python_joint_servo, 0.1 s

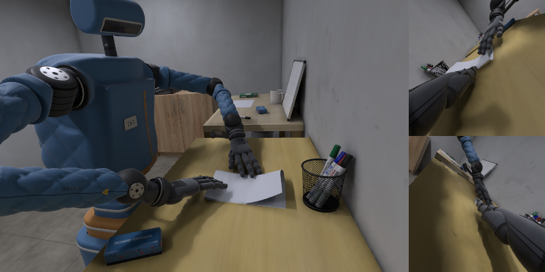R joints 64 77 -91 127 54 -12 6, 424 -215 724, 17 24 -95, 55 78 30, 26, tips 59 103 74, 33 142 96, 6 149 105, -22 144 97. L joints 85 34 -105 99 68 -15 5, 529 10 711, 11 -26 -96, -35 89 -29, 29, tips 58 -103 74, 33 -143 97, 6 -153 101, -22 -145 97. Torso joints 230. Camera 615 -683 1100, -27 91 -32, 96 26 -9
right.servo_j([1.121, 1.351, -1.580, 2.214, 0.940, -0.212, 0.110])
right.gripper.move(0.026)
right.move_thumb(0.059, 0.103, 0.074)
right.move_index(0.033, 0.142, 0.096)
right.move_middle(0.006, 0.149, 0.105)
right.move_ring(-0.022, 0.144, 0.097)
left.servo_j([1.484, 0.598, -1.829, 1.724, 1.179, -0.268, 0.081])
left.gripper.move(0.029)
left.move_thumb(0.058, -0.103, 0.074)
left.move_index(0.033, -0.143, 0.097)
left.move_middle(0.006, -0.153, 0.101)
left.move_ring(-0.022, -0.145, 0.097)
torso.move(0.230)

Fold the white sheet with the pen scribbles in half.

right.servo_j([1.140, 1.288, -1.522, 2.220, 0.918, -0.303, 0.183])
right.gripper.move(0.027)
right.move_thumb(0.058, 0.104, 0.074)
right.move_index(0.033, 0.143, 0.096)
right.move_middle(0.006, 0.152, 0.102)
left.servo_j([1.489, 0.590, -1.838, 1.718, 1.187, -0.287, 0.082])
left.gripper.move(0.024)
left.move_index(0.033, -0.142, 0.097)
left.move_middle(0.006, -0.145, 0.109)
